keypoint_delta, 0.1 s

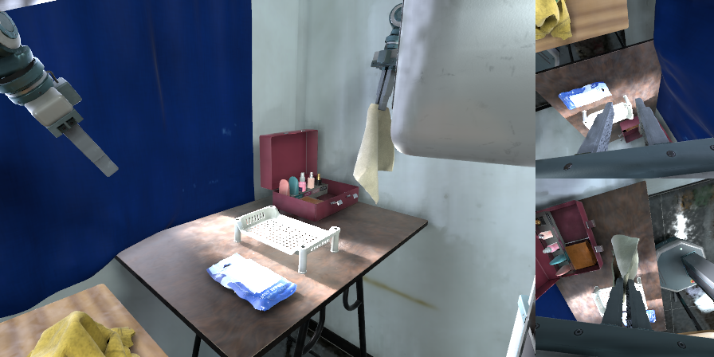R 352 52 1026, -19 98 -8, 40 0 -92, 7. L -310 137 594, 25 79 56, -69 -26 68, 39. Base. Camera 461, 0 27 96, 100 -1 0

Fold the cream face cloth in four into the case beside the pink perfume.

R500489500498501504502501496 L500490499499500501499500501 B500500500
